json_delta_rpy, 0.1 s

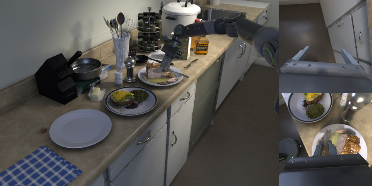R 337 -757 99, 49 20 -85, 37 -93 0, 21. L 629 237 49, 41 -13 -90, 38 -87 30, 110. Camera 712 488 730, -16 -84 -52, -98 19 -1

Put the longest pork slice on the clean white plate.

{"right": {"position": {"x": 9.6, "y": 7.7, "z": 0.8}, "rotation": {"roll": 0.0, "pitch": -0.4, "yaw": -0.5}, "grip": 0.15}}
